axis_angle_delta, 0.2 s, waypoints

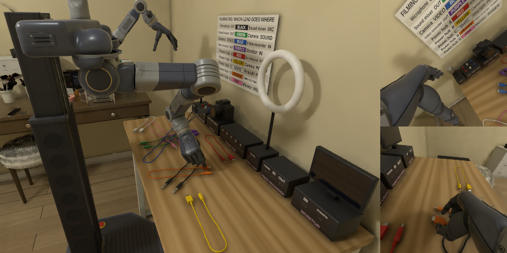R 419 -158 34, 48 -12 -87, -25 -97 0, 13, tips 16 26 123, 16 66 125, 6 43 73, -10 40 65, -22 39 59. L 389 414 414, 0 0 -100, -100 0 0, 96, tips 15 12 123, 21 -106 124, 4 -106 125, -13 -107 122, -28 -104 102. Base. Camera 131 -900 567, 27 87 -43, 96 -29 0

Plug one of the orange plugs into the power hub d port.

right position: 0.0 -0.4 -0.6; gripper: 2.2; thumb: -0.1 -0.5 0.1; index: -0.1 0.7 0.1; middle: 0.0 0.0 0.0; ring: 0.0 0.0 0.1; little: 0.0 0.0 0.1
left position: 0.0 0.0 0.0; rotation: 0.20 -0.98 0.05 0.1
base: 0.0 0.0 0.0
